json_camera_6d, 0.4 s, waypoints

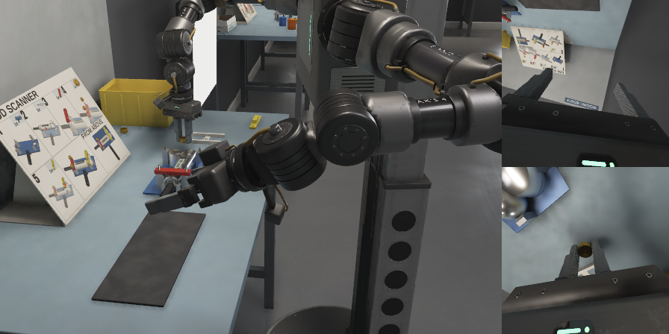R -204 -88 1636, 1 91 42, -88 -20 44, 23. L -110 34 821, -79 24 57, -46 38 -80, 110. Base. Camera 647, -1 -91 -42
{"right": {"position": [-0.204, -0.088, 1.636], "rotation": [-0.481, 0.370, -0.795, -0.876, -0.195, 0.440], "gripper": 0.023}, "left": {"position": [-0.110, 0.034, 0.821], "rotation": [0.410, 0.893, 0.185, -0.463, 0.378, -0.802], "gripper": 0.110}, "base": [0.000, 0.000, 0.000]}

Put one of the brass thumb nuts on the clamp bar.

{"right": {"position": [-0.204, -0.110, 1.623], "rotation": [-0.478, 0.373, -0.796, -0.879, -0.192, 0.437], "gripper": 0.000}, "left": {"position": [-0.110, 0.034, 0.820], "rotation": [0.410, 0.893, 0.185, -0.463, 0.379, -0.802], "gripper": 0.110}, "base": [0.000, 0.000, 0.000]}
